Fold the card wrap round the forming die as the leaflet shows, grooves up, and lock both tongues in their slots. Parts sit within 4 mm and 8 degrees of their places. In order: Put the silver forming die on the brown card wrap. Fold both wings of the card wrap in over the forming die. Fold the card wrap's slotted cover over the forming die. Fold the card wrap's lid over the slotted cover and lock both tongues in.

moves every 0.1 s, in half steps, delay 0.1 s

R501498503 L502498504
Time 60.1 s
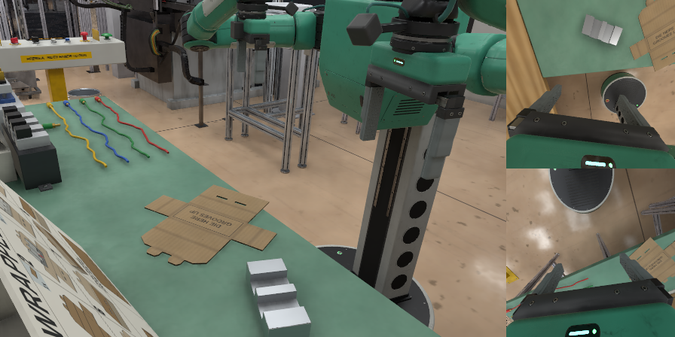C526 R501554485500600500536500407110e462539559 L548550363500600500464500593110e637522366

hold
L502500501500502500500
L502504497500504500500
L503508495502506501500e504504501
L502510494503510502500e504504501
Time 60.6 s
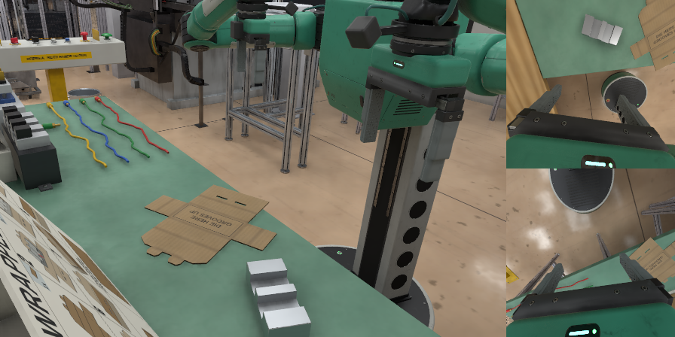C526 R500554485500600500536500407110e462539559 L548551363500600501466500594110e637522366

L503514492503512502500e503510499
L502520489503516502500e503514499
L501524488504518505500e503518499
L498526489504522505500
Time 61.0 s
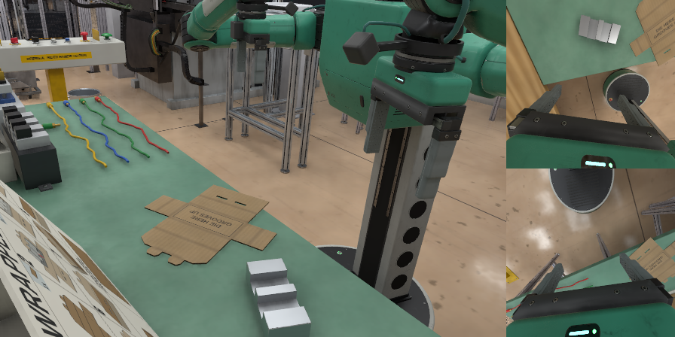C526 R501554485500600500536500407110e462539559 L548554360498600504476496597110e638525366

L495530489505526503500
R502500504 L492536490505528503500e494528494
L489538491504530505500e491526496
L487538491504532505500e491534496
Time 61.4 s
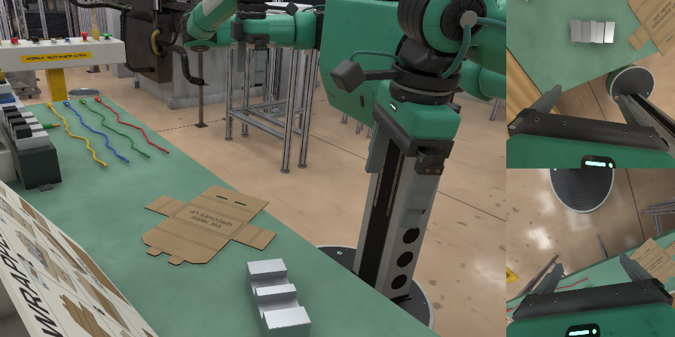C526 R501554485500600500536500407110e462539559 L546562357496600508495492600110e637530365

L482540495504536505500
L476540496503538507500e475546491
Re499502497 L472542498503540507500e478512493
L469534499500542507500e474508492
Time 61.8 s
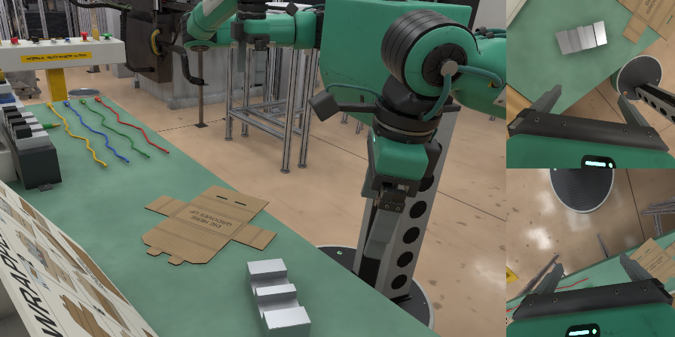C526 R500554485500600500536500407110e462539560 L541571355495599512523489597110e633539364

L463534504498544506500e465522491
L461534505498544506500e461520491
L460530502497544505500e461510491
L459524504494544506500e460510492
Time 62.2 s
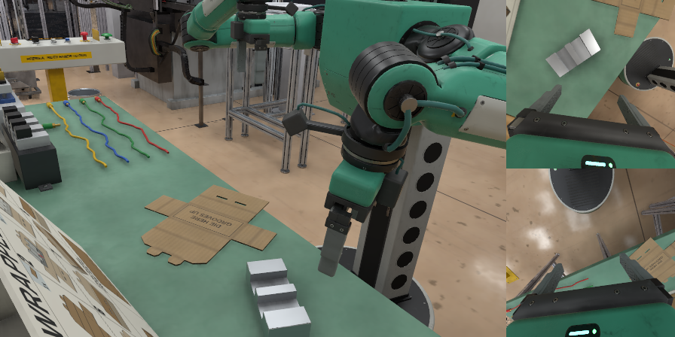C526 R501554485500600500536500407110e462539559 L533579355495599514553491585110e627541362

L461520505494544506500e457508493
L463518504493542503500e461500493
L464514503493540503500e458496494
L466510501492538502500e458490494
